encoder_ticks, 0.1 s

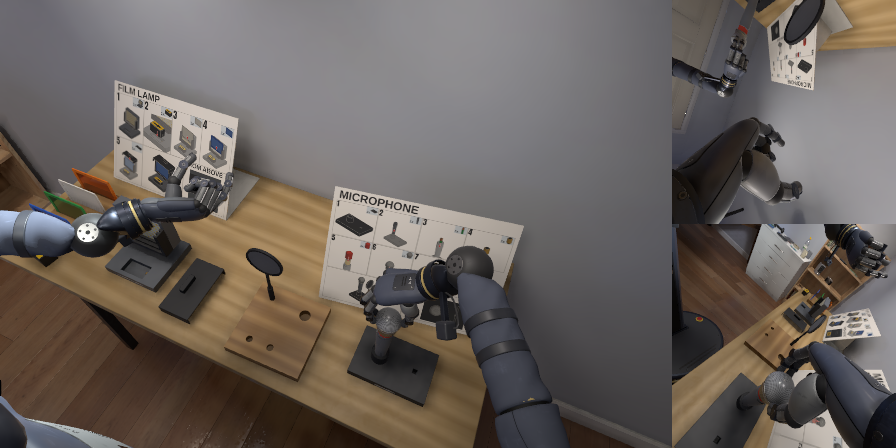R joints 56 44 -60 84 101 -78 -68, 515 -188 1020, -2 0 -100, -15 99 1, 44, tips 15 13 124, 24 72 125, 6 72 125, -10 42 56, -22 42 51. L joints 63 72 -87 127 -51 -27 4, 558 200 1221, 95 0 31, -12 92 36, 39, tips 16 -10 124, 15 -84 125, 6 -43 74, -10 -40 66, -22 -40 59. Torso joints 844. Camera 136 -241 1776, 57 25 -78, 41 -91 1
2682,2554,1364,3009,3195,1164,1269,44,15,13,124,24,72,125,6,72,125,-10,42,56,-22,42,51,2762,2868,1058,3494,1468,1736,2095,39,16,-10,124,15,-84,125,6,-43,74,-10,-40,66,-22,-40,59,844

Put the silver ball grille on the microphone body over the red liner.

2677,2552,1363,3005,3193,1168,1264,29,16,41,119,22,58,122,5,58,120,-10,42,56,-21,41,52,2762,2868,1058,3494,1468,1736,2095,39,16,-10,124,15,-84,125,6,-43,74,-10,-40,66,-22,-40,60,844
